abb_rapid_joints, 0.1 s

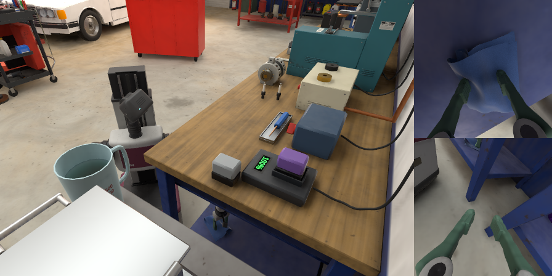R joints 25 18 43 -101 83 -121, 464 -121 250, 5 86 -51, 98 5 17, 34. L joints 0 48 85 -132 87 12, 335 403 220, 0 -1 -100, 26 -97 1, 53. Torso joints 214. Camera 1132 157 1453, -79 16 -59, 20 98 0
T_ROB_R: MoveAbsJ [25.1,18.3,43.4,-101.0,83.4,-121.4], vmax, fine, tool0;
T_ROB_R: g_MoveTo 34.0;
T_ROB_L: MoveAbsJ [0.3,48.0,85.2,-131.6,87.0,11.6], vmax, fine, tool0;
T_ROB_L: g_MoveTo 53.5;
Set_torso [214.5];

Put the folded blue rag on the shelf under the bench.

T_ROB_R: MoveAbsJ [25.1,18.3,43.4,-101.0,83.4,-121.3], vmax, fine, tool0;
T_ROB_L: MoveAbsJ [-0.1,48.5,84.5,-131.5,86.0,10.9], vmax, fine, tool0;
T_ROB_L: g_MoveTo 64.4;
